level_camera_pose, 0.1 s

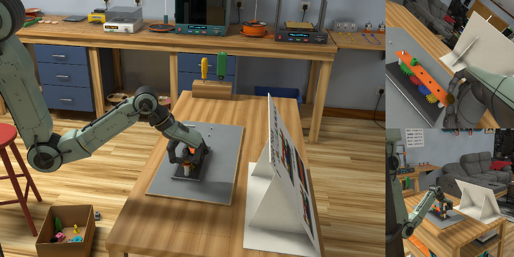R -10 669 1022, -1 100 0, 100 1 1, 14, tips 17 33 129, 30 78 131, 8 54 84, -13 50 75. Base. Camera 740, 1 47 88, 100 -1 0
R498667506499600500600501501014t500500500i500500500m500500500r500500500 B500500500

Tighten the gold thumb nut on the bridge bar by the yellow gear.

R498667506499600500600501501008t490505500i509494500m500500499
